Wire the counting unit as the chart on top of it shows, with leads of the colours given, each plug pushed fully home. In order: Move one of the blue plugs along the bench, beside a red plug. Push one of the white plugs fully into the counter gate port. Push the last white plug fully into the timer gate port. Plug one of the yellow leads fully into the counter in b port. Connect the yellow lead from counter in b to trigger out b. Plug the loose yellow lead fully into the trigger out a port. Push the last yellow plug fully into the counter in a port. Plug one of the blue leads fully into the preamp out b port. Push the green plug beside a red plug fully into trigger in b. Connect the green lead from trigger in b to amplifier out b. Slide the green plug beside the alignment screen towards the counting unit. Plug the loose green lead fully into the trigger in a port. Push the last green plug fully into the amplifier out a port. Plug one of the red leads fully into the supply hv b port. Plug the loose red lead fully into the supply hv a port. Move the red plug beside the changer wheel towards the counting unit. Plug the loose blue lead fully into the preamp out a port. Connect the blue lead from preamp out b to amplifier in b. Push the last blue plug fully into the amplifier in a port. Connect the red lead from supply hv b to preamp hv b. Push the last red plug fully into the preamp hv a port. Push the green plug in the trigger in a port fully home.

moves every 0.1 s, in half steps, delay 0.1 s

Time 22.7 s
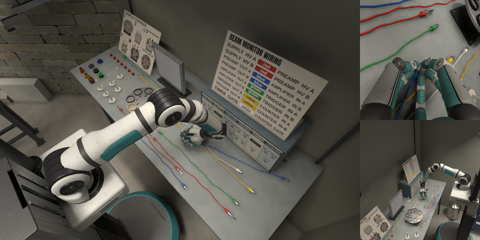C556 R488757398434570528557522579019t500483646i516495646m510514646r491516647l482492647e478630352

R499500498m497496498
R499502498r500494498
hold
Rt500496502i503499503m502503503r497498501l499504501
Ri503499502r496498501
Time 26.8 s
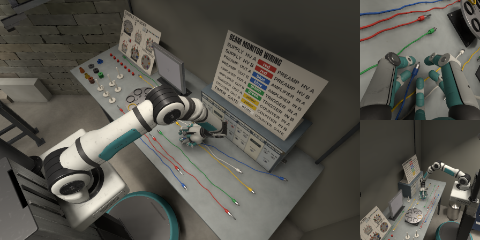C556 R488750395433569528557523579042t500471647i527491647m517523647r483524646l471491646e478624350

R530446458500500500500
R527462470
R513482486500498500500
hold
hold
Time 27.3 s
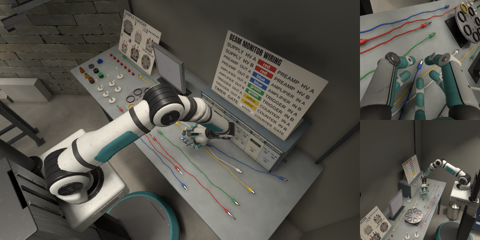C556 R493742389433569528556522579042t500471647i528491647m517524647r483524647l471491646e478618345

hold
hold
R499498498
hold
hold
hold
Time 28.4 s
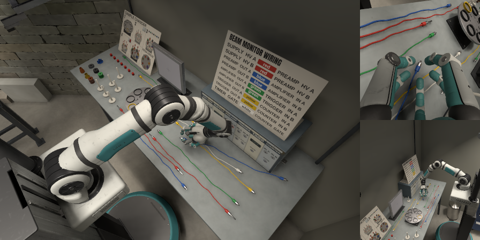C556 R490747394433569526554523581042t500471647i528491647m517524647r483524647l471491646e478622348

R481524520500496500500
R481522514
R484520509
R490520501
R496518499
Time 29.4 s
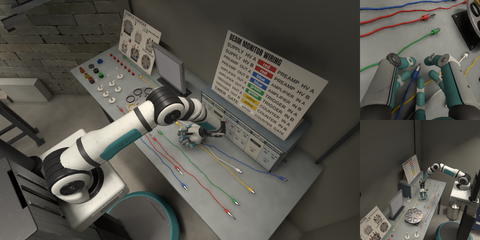C556 R486757398433570525553522582035t500474647i525492647m516521647r486521646l474491646e478630353

Rt500506500i494502500m496495500r501496501l509504501
R497504497t500505499i495502499m496495499r501495500l503502500
Rt500501499i498501499m499499499r499498499l502502499
Rt500504498i494502497m496495497r501493497l504503497
Rt500504498i493502497m496495497r501493497l505504497
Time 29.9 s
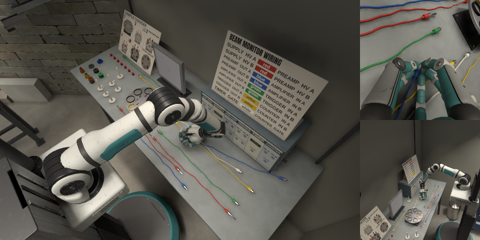C556 R486758398433570524553522582018t500484646i516495646m510514646r492516646l482492646e478630353

R498498499t500505498i493502496m496494496r502492496l507504496
R499488498t500507497i490503495m494492495r504489494l511506494
R499476498t500504498i494502497m496495497r503491496l509506495
R499468498t500505498i492502496m495493496r504489495l511508494
R498462499t500505497i492502495m495493495r504488494l510508494
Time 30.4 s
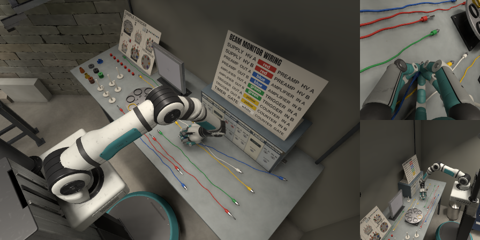C556 R486755398432570524552522582008t500489644i510497643m506509643r495514645l486491645e477629353

R498454499i491503495m495492495l511508493
R497446497t500505497m495493495r504487493
R498428492502510501500t500505497
R499410488504520501500
R498400486504524501500
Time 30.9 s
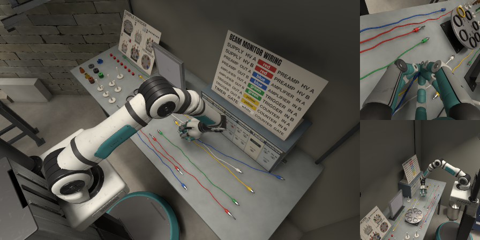C556 R485739397434569529557521580007t500490644i509497643m505508643r495514645l487491644e474616350

R495400491506524500500
R495400495506524500500
R491400496506522500500
R485400498508522498500
R480402502510522497500
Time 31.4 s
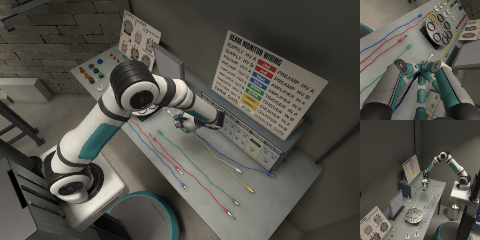C556 R484712396443568547574517566007t500490644i509497643m505508643r495514645l487491644e464592340

R476404505510520497500
R477406507512520497500
R474408512513520496500
R470408517513518496500
R467406522513518496500
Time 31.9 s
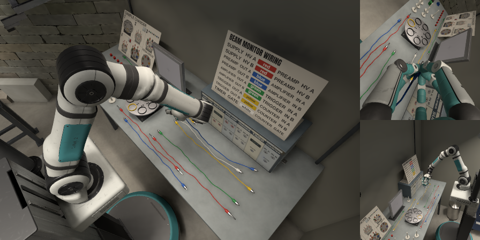C556 R478686400457564564586507551007t500490644i509497643m505508643r495514645l487491644e445573330

R465408524513516496500
R463412529515514496500
R462418536518514497500
R462422540518512499500
R458424543517510501500
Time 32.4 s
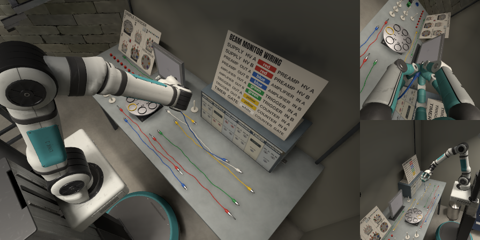C556 R468660410471554579593497537007t500490643i509497643m505508643r495514645l487491644e419562320

R456430550518508503500
R456436556518506505500
R453444561517502508500
R452448566515502510500
R451456570514502513500
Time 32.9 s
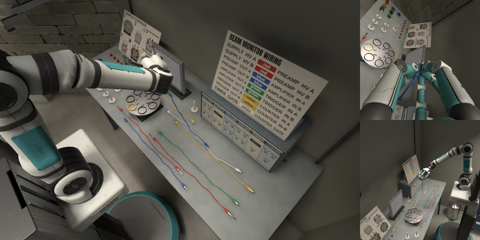C556 R456645426473542586595496532007t500490643i509497643m505508643r495514645l487491644e411560316

R453464568513500515500
R463478554508500512500
R477488536505500509500
R490492515
R498496501502500501500
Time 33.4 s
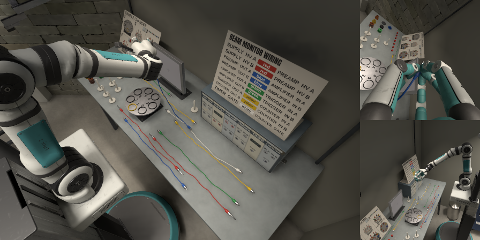C556 R446638441469533589595504531007t500490643i509497643m505508643r495514645l487491644e411561319

hold
hold
hold
hold
R501498496
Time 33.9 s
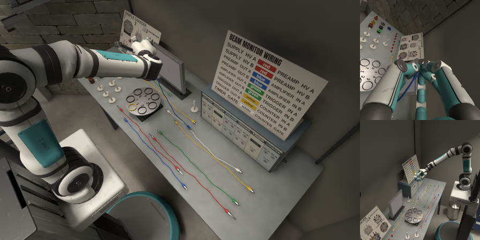C556 R446638441469532590595504531007t500490643i509497643m505508643r495514645l487491644e411561320

R502498493
hold
hold
hold
hold
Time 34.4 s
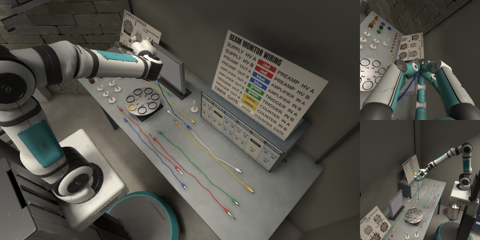C556 R447638441469532590595504531007t500490643i509497643m505508643r495514645l487491644e411561320

R498498494
R492494479
R483490463
R474480451504498499500
R469472449505498496500
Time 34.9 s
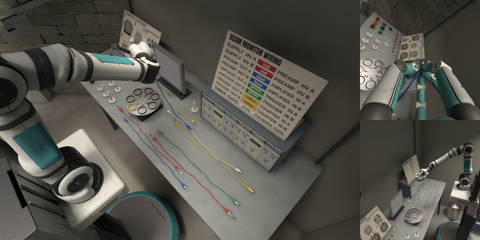C556 R444636436469532590595504531007t500490643i509497643m505508643r495514645l487491644e409560317

R469460457507496494500
R472452468509494493500
R480460483509496493500
R489472491507496494500
R496484495
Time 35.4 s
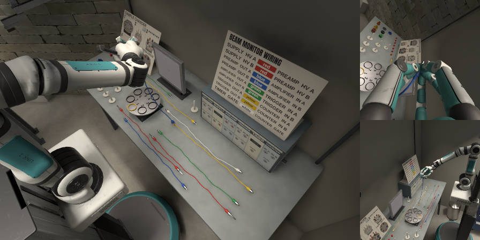C556 R437626428468527591594496534007t500490643i509497643m505508643r495514645l487491644e398560305

hold
hold
hold
hold
hold
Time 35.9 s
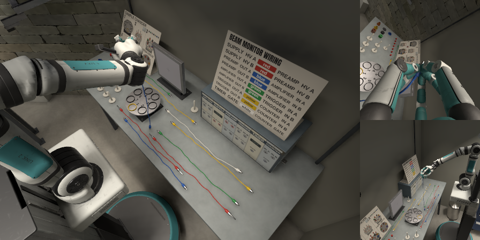C556 R436625428467527591594495535007t500490643i509497643m505508643r495514645l487491644e397560304

hold
hold
hold
hold
hold
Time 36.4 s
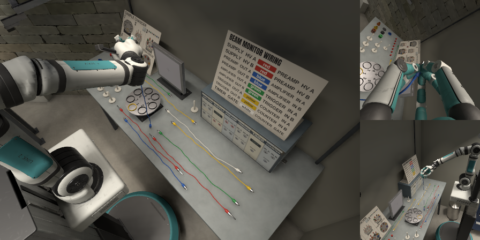C556 R436625428467527591594495535007t500490643i509497643m505508643r495514645l487491644e397560304

hold
hold
hold
hold
hold
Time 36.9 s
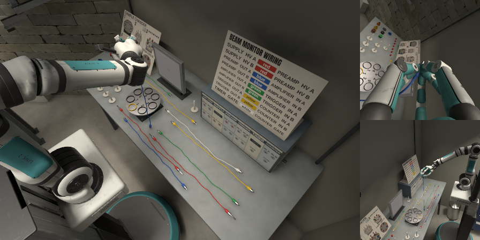C556 R436625428467527591594495535007t500490643i509497643m505508643r495514645l487491644e397560304

hold
hold
hold
hold
hold
hold
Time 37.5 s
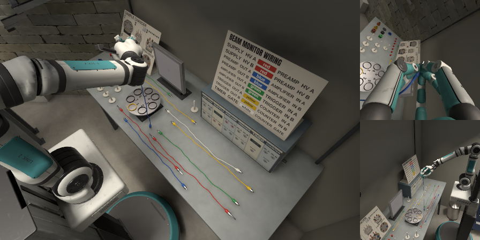C556 R436625428467527591594495535007t500490643i509497643m505508643r495514645l487491644e397560304

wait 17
R511498509500502500500
R523496521500504500500
R535496529500506500500
R543496534499508498500
R547496532501510498500
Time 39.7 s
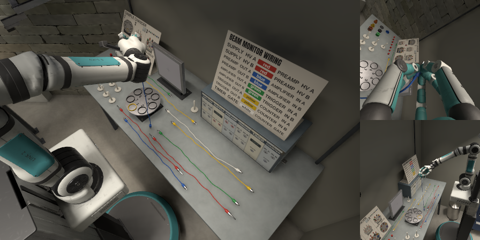C556 R441625432470527591594495533007t500490643i509497643m505508643r495514645l487491644e400560307

R548496530501510498500
R551498527499512498500
R552500523499512498500
R541500513502510499500
R529498506502506499500
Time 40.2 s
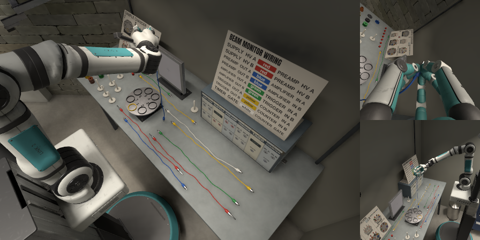C556 R456625441480528594597493523007t500490643i509497643m505508643r495514645l487491644e408560316

R513498501
hold
hold
hold
hold
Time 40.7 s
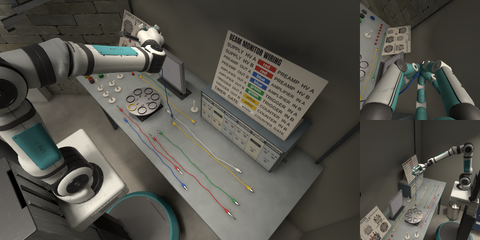C556 R458625442482527594598493521007t500490643i509497643m505508643r495514645l487491644e409560317

hold
hold
hold
hold
hold
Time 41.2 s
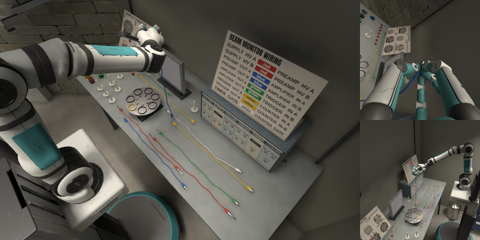C556 R458625442482527594598493521007t500490643i509497643m505508643r495514645l487491644e409560317

hold
hold
hold
hold
hold
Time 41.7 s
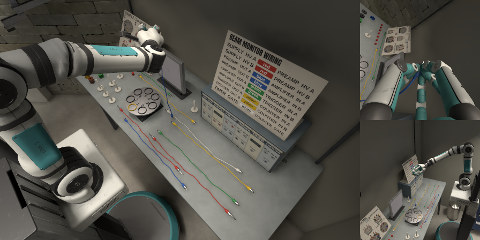C556 R458625442482527594598493521007t500490643i509497643m505508643r495514645l487491644e409560317

hold
hold
hold
hold
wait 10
R488500489
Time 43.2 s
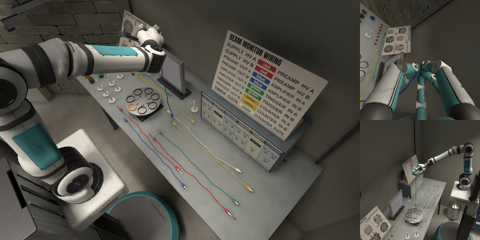C556 R458625442482527594598493521007t500490643i509497643m505508643r495514645l487491644e409560317

R475502478498498501500
R467502472498496501500
R465500471500494500500
R464500469
R464498469500496500500
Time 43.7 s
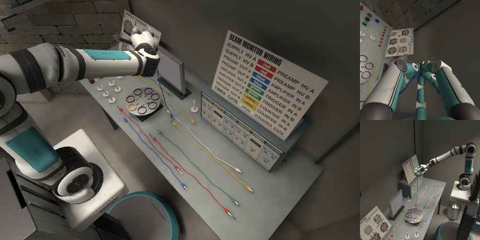C556 R451626437479528594597493524007t500490643i509497643m505508643r495514645l487491644e403560310

R466498468500496500500
R468500470500496500500
R471498473499496498500
R477496479
R488498489
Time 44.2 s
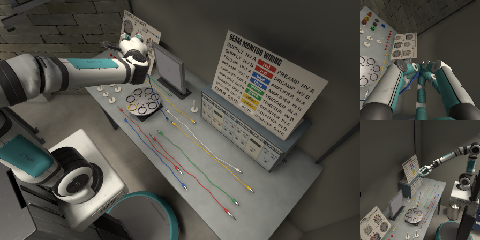C556 R442626430476528593596493527007t500490643i509497643m505508643r495514645l487491644e398560304

R498500494
hold
hold
hold
hold
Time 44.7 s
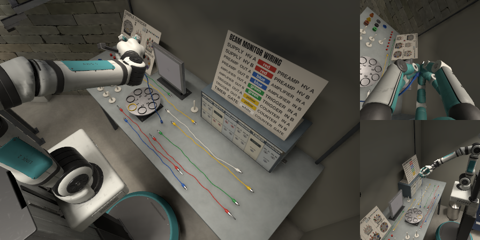C556 R441626429476528593596492527007t500490643i509497643m505508643r495514645l487491644e397560303

R524498505500504500500
R551500512498512501500
R577502507498522501500
R591504499500528500500
R596508487500532500500
